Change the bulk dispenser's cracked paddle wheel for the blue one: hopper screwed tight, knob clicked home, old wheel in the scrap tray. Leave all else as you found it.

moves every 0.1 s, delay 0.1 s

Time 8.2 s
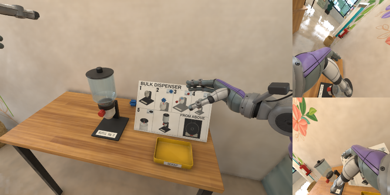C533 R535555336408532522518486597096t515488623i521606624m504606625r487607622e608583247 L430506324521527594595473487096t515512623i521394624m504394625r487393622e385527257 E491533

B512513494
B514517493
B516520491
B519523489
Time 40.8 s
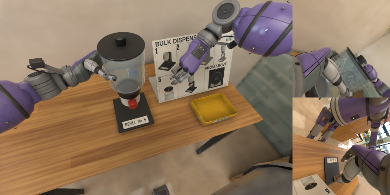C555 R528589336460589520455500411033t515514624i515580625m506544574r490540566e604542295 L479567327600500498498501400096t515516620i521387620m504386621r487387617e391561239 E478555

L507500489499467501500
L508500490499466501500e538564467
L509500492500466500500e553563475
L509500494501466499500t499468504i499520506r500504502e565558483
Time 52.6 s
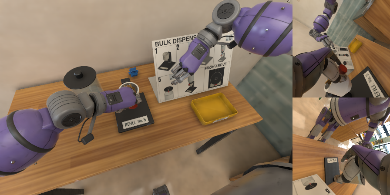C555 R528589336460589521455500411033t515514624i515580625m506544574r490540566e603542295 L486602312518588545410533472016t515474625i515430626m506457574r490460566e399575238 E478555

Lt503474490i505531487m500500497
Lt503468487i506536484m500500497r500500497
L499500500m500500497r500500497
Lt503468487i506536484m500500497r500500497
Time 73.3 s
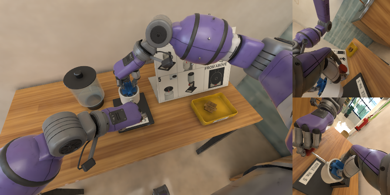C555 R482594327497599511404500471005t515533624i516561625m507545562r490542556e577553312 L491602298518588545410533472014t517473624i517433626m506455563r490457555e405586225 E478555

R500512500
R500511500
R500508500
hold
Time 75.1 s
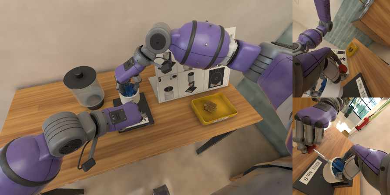C555 R482599327497599510404500471019t515524624i515572625m506543571r490540563e577555312 L491602298518588545410533472014t517473624i517433626m506455563r490457555e405586225 E478555

R500485500m500501502
R500484500r500500501
R500475500
R499460500
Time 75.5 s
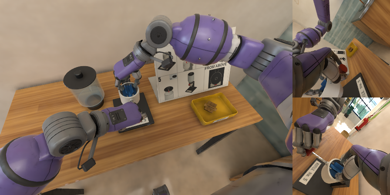C555 R482592327497599511404500471021t515522625i515572625m506544574r490540566e577551313 L491602298518588545410533472014t517473624i517433626m506455563r490457555e405586225 E478555

R500462500
R500480500
hold
hold
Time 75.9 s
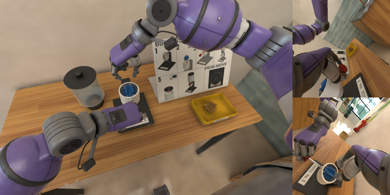C555 R482580327497599511404500471021t515522625i515572625m506544574r490540566e576548314 L491602298518588545410533472014t517473624i517433626m506455563r490457555e405586225 E478555

hold
hold
R513492501502494502500 L499500503
R529487503505488504500 L498500506
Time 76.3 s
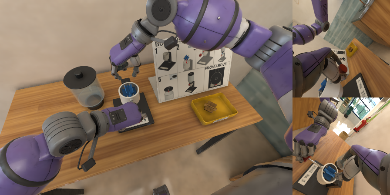C555 R484579327495599512405499468021t515522625i515572625m506544574r490540566e578547314 L491602298518588545410533472014t517473624i517433626m506455563r490457555e405586225 E478555

R544494504509482506500 L498500508
R552504504510478507500e545492472 L497500509
R555508506511476508500 L495500514
R556509507511476508500 L494500519
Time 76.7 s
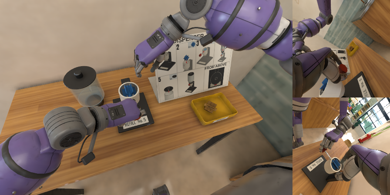C555 R505578330479595523420497440021t515522625i515572625m506544574r490540566e596544303 L489603303518588545410533472014t517473624i517433626m506455563r490457555e405585228 E478555

R558511507511476507500 L494500521
R554510506511477507500 L493500520
R533506503506485504500 L495500514
L497500509e498495507
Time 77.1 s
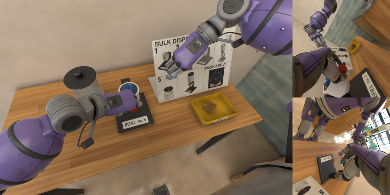C555 R525582332462589527441500419021t515522625i515572625m506544574r490540566e607539291 L486603311518588545410533472014t518473624i517433626m506455563r490457555e405583233 E478555

R500501501500499500500 L497500507e498496505
L497500506
L498500504
L499500502
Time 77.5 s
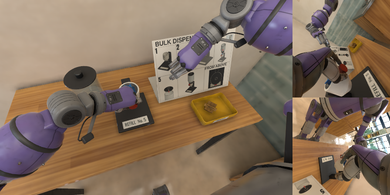C555 R525582332462588527442500418021t515522625i515572625m506544574r490540566e607539292 L486603313518588545410533472014t518473624i517433626m506455563r490457555e405582235 E478555

L499500499
L500500496
L500500496
hold
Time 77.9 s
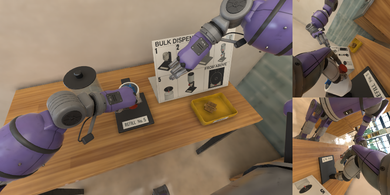C555 R525582332462589527442500418021t515522625i515572625m506544574r490540566e607539291 L486603312518587545410533472014t517473623i517433626m506455563r490457555e405582234 E478555

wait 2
Lt504475491i503528489
Lt501491498i500510498
Lt500501500i500499500
Lt500501500
Lt501502500i501499500
L500500499t500502500i500499500
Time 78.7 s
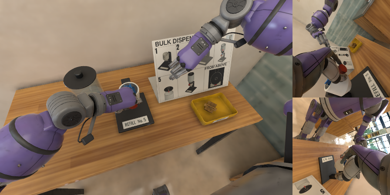C555 R525582332462589527442500418021t515522625i515572625m506544574r490540566e607539292 L486603312518588545410533472018t517475624i517429626m506455563r490457555e405583234 E478555

Lt500506500i500496500m500501502r500501502
Lt499511500i499489499m500501505r500501505
Lt499510500m500502507r500503506
Li499494499m500501507r500502506
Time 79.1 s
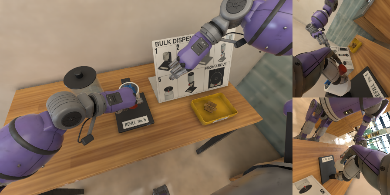C555 R525582332462589527442500418021t515522625i515572625m506544574r490540566e607539292 L486603312518588545410533472031t516484624i516420625m506456567r490459560e405583234 E478555

Li499499500m500500506r500501505
Lr500500504
L500498499m500500503
L497486494t499500501
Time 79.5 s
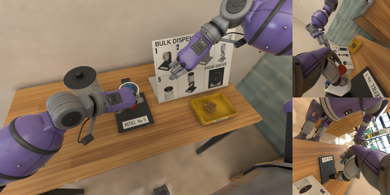C555 R525582332462589527442500418021t515522625i515572625m506544574r490540566e607539292 L486602312518588545410533472034t516487624i515419625m506457573r490460565e405583234 E478555

L493474489m500500501r500500501
L487471486498499497500
L479475487495498492500e479483486
L467480490491495487500e474479475
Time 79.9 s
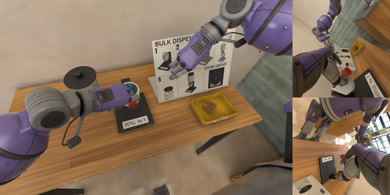C555 R525582332462589527442500418021t515522625i515572625m506544574r490540566e607539292 L480591306522588542412536469034t515487625i515419625m506457574r490460566e398577230 E478555

L457486493487493482500
L452490495485492479500
L451492496485491478500
L453494498485490478500
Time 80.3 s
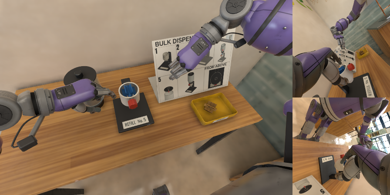C555 R525582333462589527442500418021t515522625i515572625m506544574r490540566e607539292 L461586303543586528430552451034t515487625i515419625m506457574r490460566e389569215 E478555

L454497501485490478500
L455500503485491478500
L459503504486491479500
L461506506486491479500
